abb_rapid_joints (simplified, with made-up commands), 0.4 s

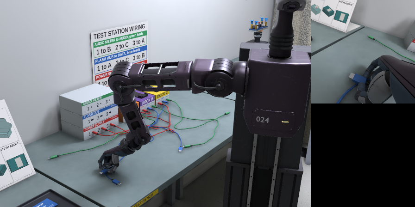R joints -12 89 -99 101 -24 -63 -119, 11 -568 855, 42 -16 -89, -37 -93 0, 3, tips 15 30 90, 15 55 91, 5 38 53, -9 36 47, -18 35 43. Torso joints 773. Base. Camera 1209 -80 1642, -90 -23 -37, -25 97 1
MoveAbsJ [-12.4,89.0,-99.0,101.2,-24.4,-62.6,-118.6], v10, fine, tool0;
g_MoveTo 3.4;
Set_thumb [14.9,30.4,89.6];
Set_index [14.9,55.1,91.1];
Set_middle [5.2,37.7,52.6];
Set_ring [-8.9,35.8,47.1];
Set_little [-18.4,34.8,43.0];
Set_torso [773.2];
Set_base [0.0,0.0,0.0];

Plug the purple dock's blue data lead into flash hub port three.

MoveAbsJ [-12.6,89.9,-99.1,102.1,-24.6,-62.7,-118.5], v20, fine, tool0;
g_MoveTo 5.8;
Set_thumb [14.4,29.4,89.6];
Set_index [14.6,56.7,91.4];
Set_ring [-9.1,36.0,46.8];
Set_little [-18.1,34.8,43.0];
Set_base [-0.2,0.0,0.0];
